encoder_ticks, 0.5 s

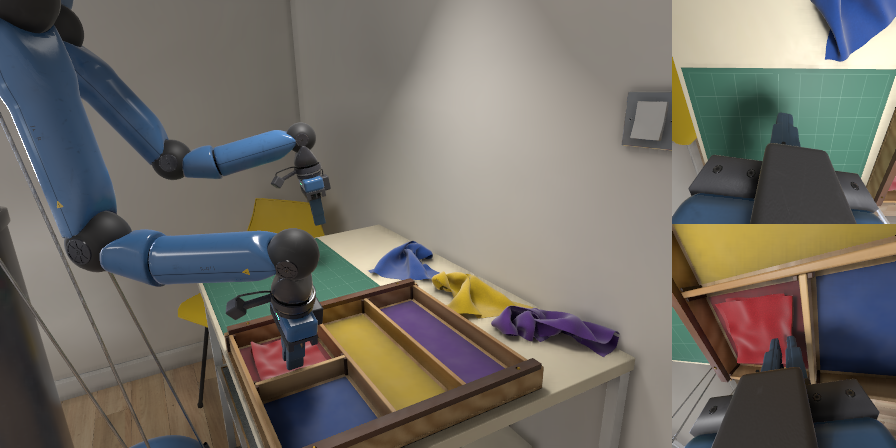R joints 36 1 92 15 -104 -34, 376 -365 836, 1 30 -95, 0 -95 -30, 10. L joints -16 27 74 -2 -94 6, 608 69 928, 14 -1 -99, -18 -98 -2, 0. Torso joints 762. Base. Camera 195 -1021 1286, 37 88 -31, 91 -41 -7
2462,2064,3100,2216,868,1662,10,1864,2359,2893,2029,980,2113,0,762,0,0,2048

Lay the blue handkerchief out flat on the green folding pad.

2361,2009,3237,2132,858,1761,10,1864,2359,2893,2029,980,2113,0,762,0,0,2048
